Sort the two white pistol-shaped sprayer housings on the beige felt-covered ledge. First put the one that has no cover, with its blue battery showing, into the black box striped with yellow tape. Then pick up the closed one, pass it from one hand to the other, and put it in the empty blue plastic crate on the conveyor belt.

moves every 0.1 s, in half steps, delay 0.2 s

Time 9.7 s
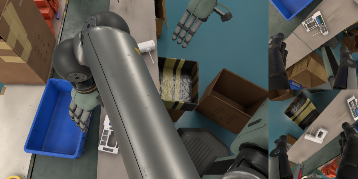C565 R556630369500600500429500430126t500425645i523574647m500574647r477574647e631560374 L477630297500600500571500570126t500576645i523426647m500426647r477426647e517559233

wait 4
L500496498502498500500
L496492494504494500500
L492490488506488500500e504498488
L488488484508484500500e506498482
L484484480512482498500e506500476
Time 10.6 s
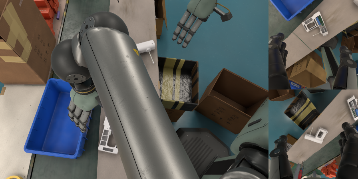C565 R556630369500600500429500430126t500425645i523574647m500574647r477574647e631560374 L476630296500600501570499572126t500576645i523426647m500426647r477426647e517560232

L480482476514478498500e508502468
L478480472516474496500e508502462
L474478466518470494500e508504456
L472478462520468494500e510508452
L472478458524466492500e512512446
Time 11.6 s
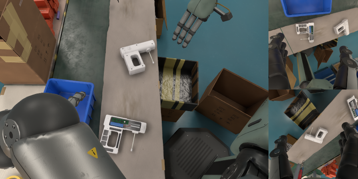C565 R556630369500600500429500430126t500425645i523574647m500574647r477574647e631560374 L462620280503593535523465591126t500576645i523426647m500426647r477426647e524563207

L477492444534466476500e511542434
L480498446534466472500e509550436
L484504450534468468500e505556440
L486512454534472466500e500562446
L488518460534476464500e498566450
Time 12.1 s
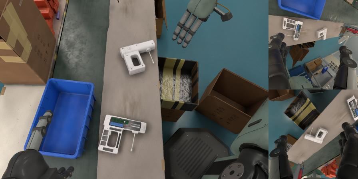C565 R556630369500600500429500430126t500425645i523574647m500574647r477574647e631560374 L454618265505577563483438577126t500576645i523426647m500426647r477426647e527574189

L492522466534480460500e494572456
L498526474532486458500e490572464
L502530484530490458500e486574472
L504532494528494456500e482576478
L508534504524500456500e476574488
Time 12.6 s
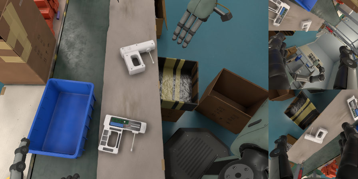C565 R556630369500600500429500430126t500425645i523574647m500574647r477574647e631560375 L451623255512551585445431548126t500576645i523426647m500426647r477426647e527592175

L514536512522506458500e472576496
L516534520518510458500e468570504
L518530528514512460500e468562510
L524530534510516462500e466558516
L528526540508520466500e464554522
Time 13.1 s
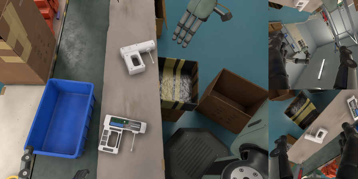C565 R556630369500600500429500430126t500425645i523574647m500574647r477574647e631560375 L453631257528523593421450536126t500576645i523426647m500426647r477426647e521612172

L528522542504522468500
L530520544500522472500
L532516542496524476500
Re492500498 L534512542492524478500e462524538
L532510540490524482500e464522540
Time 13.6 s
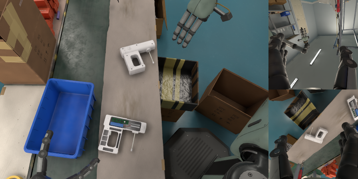C565 R556630369500600500429500430126t500425645i523574647m500574647r477574647e631560374 L460639268549505587416474548126t500576645i523426647m500426647r477426647e513624178

L532510536488524486500
L532506534486522488500
L532504532484520490500e474498534
L530502528482520494500
L528500524482518496500
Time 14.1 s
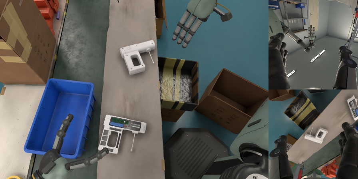C565 R556630369500600500429500430126t500425645i523574647m500574647r477574647e631560375 L468642278568504574427493568126t500576645i523426647m500426647r477426647e504629187

L524504520482516498500
L520502514484514500500
L518500512486512500500
L516498510486510500500e488484520
L514500506488508502500
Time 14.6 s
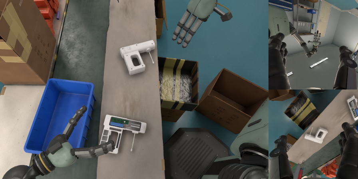C565 R556630369500600500429500430126t500425645i523574647m500574647r477574647e631560375 L474644283578512561438508578126t500576645i523426647m500426647r477426647e498627195

L514498506490506502500
L510500504490504502500
L508498502
L506498500496502502500
L506498500
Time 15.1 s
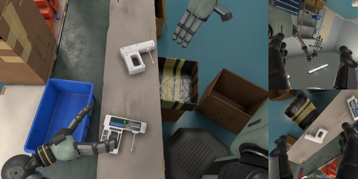C565 R556630369500600500429500430126t500425645i523574647m500574647r477574647e631560375 L476644285582519554443516581126t500576645i523426647m500426647r477426647e496624199

hold
hold
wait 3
L508496500
hold
hold
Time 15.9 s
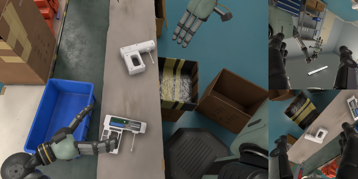C565 R556630369500600500429500430126t500425645i523574647m500574647r477574647e631560375 L476644285583521553444517581126t500576645i523426647m500426647r477426647e496623199

hold
R498510494500490502500t500502500i500498500m500498500r500498500e498498494
R492522488500480502500t500506500i500494500m500494500r500494500e498494490
R486534482500470502500t500509500i500491500m500491500r500491500e494492486
R482540476500462504500t500511500i500490500m500490500r500490500e488496492
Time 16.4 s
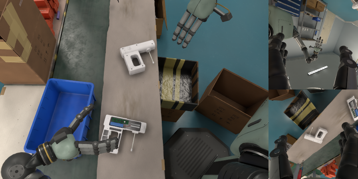C565 R556631369500600500431500428126t500425645i523573647m500573647r477573647e632560374 L477644285583521553444517581126t500576645i523426647m500426647r477426647e496623199

R480544474500456504500t500510500i500489500m500489500r500489500e484506500
R480546474500456504500t500508500i500489500m500489500r500489500
R480546476500456506500t500506499i500489499m500489499r500489499
R478544474502456506500t500506499i500496499m500496499r500496499e472522512
R478544472502456504500t500506500i500496500m500496500r500496500
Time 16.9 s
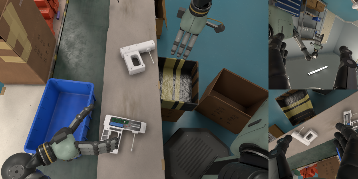C565 R550643362498600500464499407099t500439646i523556647m500556647r477556647e627561373 L477644285583521553444517581126t500576645i523426647m500426647r477426647e496623199

R478542470502456504500t500504500i500499500m500499500r500499500
R478540470502456504500t500503501i500494501m500494501r500494501
R476540468502456506500t500499499i500498500m500498500r500498500
R478540468502458506500t500502499
R478538468502458504500t500503500i500499500m500499500r500499500
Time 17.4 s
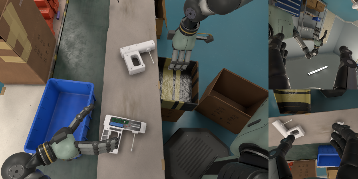C565 R543654355494600500501500400089t500445645i523551647m500551647r477551647e621564374 L477644285583521553444517581126t500576645i523426647m500426647r477426647e496623199

R478538468502458504500t500512500i500495500m500495500r500495500e464510484
R476540466504456506500t500503500i500501500m500501500r500501500e464510480
R476538466504456506500e464512480
R476536468504456504500
R474534470504458504500
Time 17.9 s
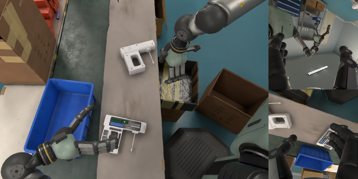C565 R536665346491600499540503409078t500451645i523547647m500547647r477547647e612567370 L477644285583521553444517581126t500576645i523426647m500426647r477426647e496623199

R474534472504458506500
R476534470504458506500t500499500
R476532468504458504500
R476532468506456504500
R476530472506456506500
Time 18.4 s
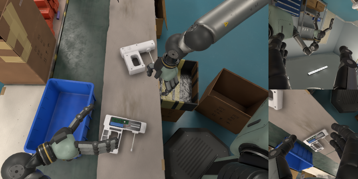C565 R528675338487599499573509432083t500449645i523550647m500550647r477550647e603571365 L477644285583521553444517581126t500576645i523426647m500426647r477426647e496623199

R478530472506456506500e468512468
R478530472506458506500e468512466
R480530470506458504500
R480530470506458504500e470524478
R480528474508458506500e470534494
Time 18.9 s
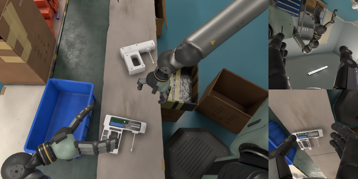C565 R521684330484599499593515468084t500449645i523550647m500550647r477550647e595574357 L477644285583521553444517581126t500576645i523426647m500426647r477426647e496623199

R480526476508456506500e470542502
R480526476508456506500e472540498
R482526476508458504500e472538492
R482524476508458504500e474538494
R482524474508458506500e474542498
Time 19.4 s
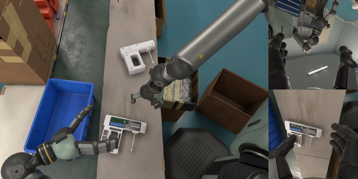C565 R515693323481598498598519509084t500449645i523550647m500550647r477550647e587582355 L477644285583521553444517581126t500576645i523426647m500426647r477426647e496623199

R484524476508458506500e476544498
R484524478510458506500e478538492
R486524480510458506500e480536490
R484522480510458504500e480540494
R486522482510458504500e482544498
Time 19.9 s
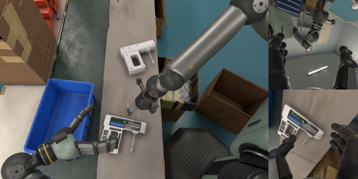C565 R509700316478597498585521548084t500449645i523550647m500550647r477550647e581592354 L477644285583521553444517581126t500576645i523426647m500426647r477426647e496623199

R488522484510458506500e484540496
R490522486510458506500e488526490
R490518486512458506500e488520486
R492518488512458506500e488524490
R492518490510460504500e490528494
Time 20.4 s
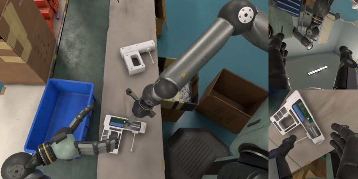C565 R505706311475597497559518579084t500449645i523550647m500550647r477550647e577601353 L477644285583521553444517581126t500576645i523426647m500426647r477426647e496623199

R494516494510464504500e492528498
R496512496508472504500e494518496
R498508496506478504500e496510496
R500506498504484502500e496512498
hold
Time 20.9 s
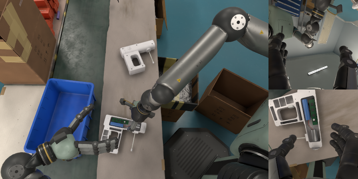C565 R502711309472596497527511596084t500449645i523550647m500550647r477550647e575607352 L477644285583521553444517581126t500576645i523426647m500426647r477426647e496623199

hold
hold
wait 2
R506496500
hold
hold
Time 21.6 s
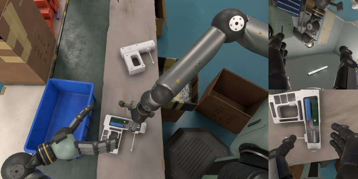C565 R502712309471596497520509597084t500449645i523550647m500550647r477550647e575608352 L477644285583521553444517581126t500576645i523426647m500426647r477426647e496623199

hold
R500508498502498500500e496516496
R498518496e492530494
R496528494e490538492
R492530496e488538486
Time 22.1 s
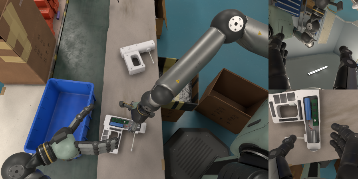C565 R502713308471596497520509598084t500449645i523550647m500550647r477550647e575609352 L477644285583521553444517581126t500576645i523426647m500426647r477426647e496623199

R492532496502500500500e490544488
R494532498e490554490
R496534498500500498500e494566498
R494534498e496572496 Le500498502
R494530498502500500500e498568492
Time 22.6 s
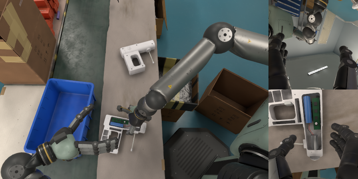C565 R499722307472596498520508598084t500449645i523550647m500550647r477550647e573620350 L477644285583521553444517581126t500576645i523426647m500426647r477426647e496623199

R494524498e500560490
R498516500e500546492
R500512502500500500500e498532490
Re498520492
R502500500500500500500
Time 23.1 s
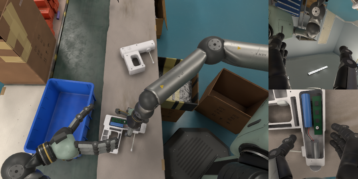C565 R497729307473596499520507598084t500449645i523550647m500550647r477550647e573636350 L477644285583521553444517581126t500576645i523426647m500426647r477426647e496623199

hold
hold
Rt500503500i500497500m500497500r500496500
R502502498t500505500i500495500m500495500r500495500
hold
Ri500495500m500495500r500494500
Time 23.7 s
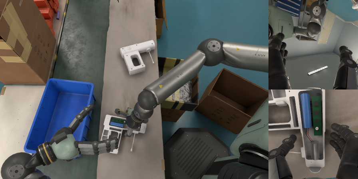C565 R497730307473596499520506598082t500450645i523549647m500549647r477549646e573638350 L477644285583521553444517581126t500576645i523426647m500426647r477426647e496623199

R502500498i500495500m500495500
Ri500495500m500495500
Rt500502500i500495500m500495500r500494501
Rt500503500i500495500m500495500
Rt500503500i500495500m500495500r500494501
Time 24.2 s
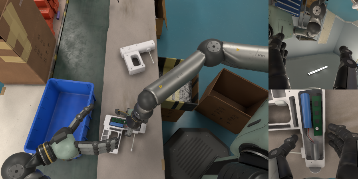C565 R497730307474596499520506598070t500453645i523541647m500541647r477546646e573638349 L477644285583521553444517581126t500576645i523426647m500426647r477426647e496623199

Rt500504500i500495500m500495500r500495500
Rt500505500i500495500m500495500r500495500
Rt500505500i500495500m500495500r500495500
Rt500505500i500495500m500495500r500495500
Rt500505500i500499500m500499500r500495500
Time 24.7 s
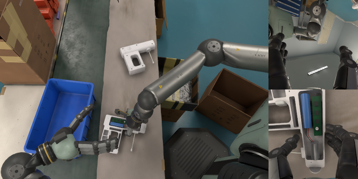C565 R497730307474596499520506598060t500458645i523535647m500535647r477544646e573638349 L477644285583521553444517581126t500576645i523426647m500426647r477426647e496623199

Rt500505500i500501500m500501500r500495500
Rt500505500r500495500
Rt500505500r500495500
Rt500499500r500495500
R502498500t500499500r500495501
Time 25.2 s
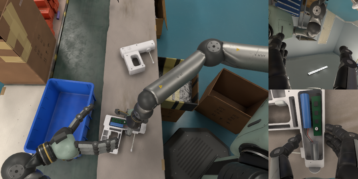C565 R497730307473596499520506598053t500464645i523535647m500534647r477540646e573638349 L477644285583521553444517581126t500576645i523426647m500426647r477426647e496623199

Rr500495501
Rr500495500
Rr500495500
Rr500495500
Rr500495500
Rr500495500
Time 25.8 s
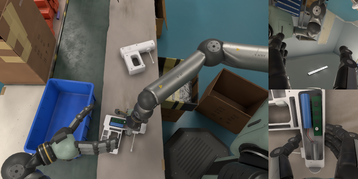C565 R497730307473596499520507598054t500463645i523535647m500535647r477533647e573638349 L477644285583521553444517581126t500576645i523426647m500426647r477426647e496623199

Rt500506499i500497499m500497499r500497499
Rt500516496i500492498m500492498r500492498
Rt500526493i500487498m500487498r500487497
Rt500527492i500486498m500486498r500485497
R504496500t500527492i500485498m500485498r500484497
R504494500i500485497m500485497
R506490500
R506484500i500485497
R506478502
R508472502
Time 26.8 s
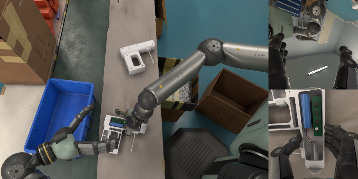C565 R497729307473596499520506598049t500466645i523533646m500533646r477531647e573638350 L477644285583521553444517581126t500576645i523426647m500426647r477426647e496623199

R510468504e502490510
R508468506e500494506
R508468506
R508470504
R508472502
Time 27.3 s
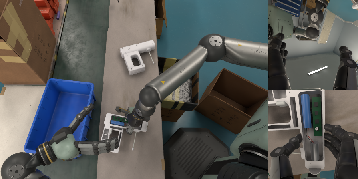C565 R498723308473596499520506598049t500466645i523533647m500533646r477531647e574635352 L477644285583521553444517581126t500576645i523426647m500426647r477426647e496623199

R508474502
R508478502
hold
R504494500
hold
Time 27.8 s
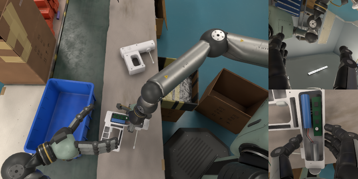C565 R500716309473596499520507598049t500466645i523533647m500533646r477531647e574631355 L477644285583521553444517581126t500576645i523426647m500426647r477426647e496622199

hold
R512494508
R522492516
R534488526500504502500
R544486532500506502500
R556482545500512502500e525472554
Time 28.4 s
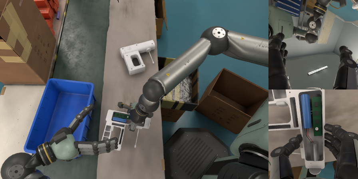C565 R502716310473596499520506598049t500466645i523533647m500533646r477531647e575631358 L477644285583520553444517581126t500576645i523426647m500426647r477426647e496622199

R566480551498518500500e531464558
R569478555498524500500e533460554
R568478555500528500500e536450548
R564482553500532500500e530450534
R558484549500534500500e528454528
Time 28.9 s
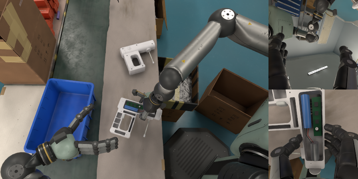C565 R516711322473596503533507594049t500466645i523533647m500533646r477531647e584624373 L477644285583521553444517581126t500576645i523426647m500426647r477426647e496622199

R556486549500532500500e526458522
R554490548500534498500e528472526
R552492546498534500500e526472520
R550496544500534500500e522470514
R546496542500534500500e522482516
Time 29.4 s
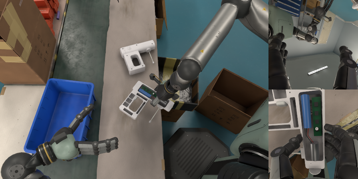C565 R532708336475596511560507580049t500466645i523533647m500533646r477531647e592612382 L477644285583521553444517581126t500576645i523426647m500426647r477426647e496623199

R546496540500534500500e522478514
R546494542500534500500e522470510
R546496540500532500500e522478512
R544496542500532500500e524484514
R546496544500534500500e524474510
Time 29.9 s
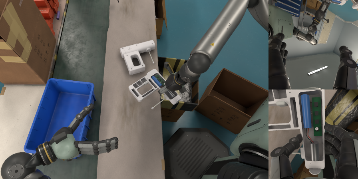C565 R544707348480596518582507556049t500466645i523533647m500533646r477531647e599605386 L477644285583521553444517581126t500576645i523426647m500426647r477426647e496623199

R548496544500534500500e526476512
R548496546500534500500e530488518
R550498548500534500500
R554498552502534500500
R555496557502532502500
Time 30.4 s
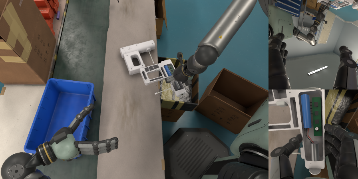C565 R556707360486596523596507528049t500466645i523533647m500533646r477531647e607600391 L477644285583521553444517581126t500576645i523426647m500426647r477426647e496623199

R559496559500530502500
R561498559500528500500
R561500559500524500500
R561502561502520500500e566502527
R561506561502514500500e570504525
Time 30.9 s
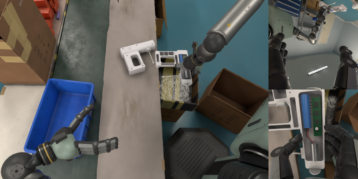C565 R573707377494596526600507496049t500466645i523533647m500533646r477531647e625601402 L477644285583521553444517581126t500576645i523426647m500426647r477426647e496623199

R559518559e572514525
R557532557500502500500e568528523
R546552544e552552522
R534568532e532556518
R520580518
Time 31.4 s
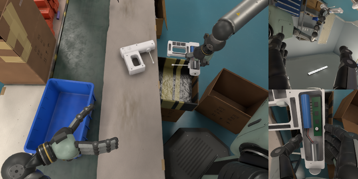C565 R587712392496596526599507488049t500466645i523533647m500533646r477531647e641604407 L477644285583521553444517581126t500576645i523426647m500426647r477426647e496623199

R508580504e488566508
R504584498e488580508
R502582496e490572504
R502582498e496576498
R504582500e498574496
